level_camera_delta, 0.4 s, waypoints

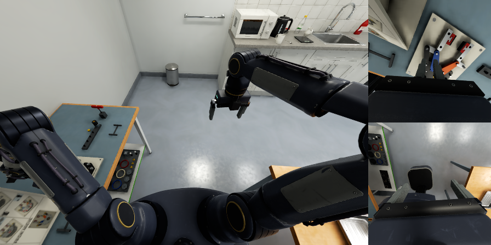R 173 405 361, 0 100 0, 100 0 8, 110. L -625 700 185, -1 100 0, -33 0 94, 18. Base. Camera 775, 0 78 63, 100 0 0

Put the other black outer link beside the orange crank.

R501500499500500500500 L501499499500500500500 B535537484
